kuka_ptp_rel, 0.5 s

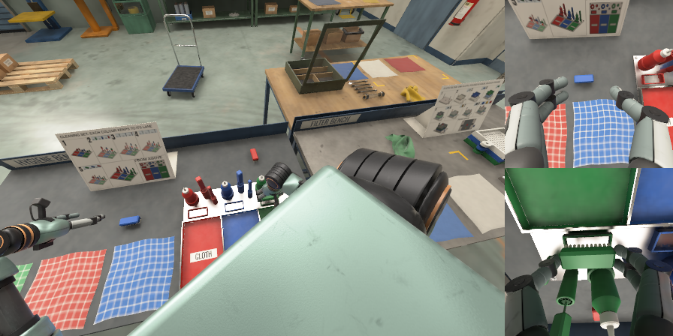R joints -27 22 122 14 -88 -50, 305 -319 68, 12 -7 -99, 48 87 0, 75, tips 0 -49 145, 12 44 147, -12 43 146. L joints 17 19 105 37 -93 65, 576 254 249, 43 -30 -85, -58 -82 0, 61, tips 0 40 145, 12 -38 146, -12 -39 146. Torso joints 879. Base. Head -40 56. Camera 107 -46 788, 43 -36 -83, -64 -77 0

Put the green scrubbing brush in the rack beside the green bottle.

R: PTP_REL {A1 0.22, A2 -0.69, A3 -1.88, A4 -0.49, A5 1.52, A6 -0.81}
R: GRIP(60.5)
L: PTP_REL {A1 0.04, A2 -0.05, A3 -0.05, A4 -0.05, A5 -0.02, A6 -0.03}
L: GRIP(61.7)
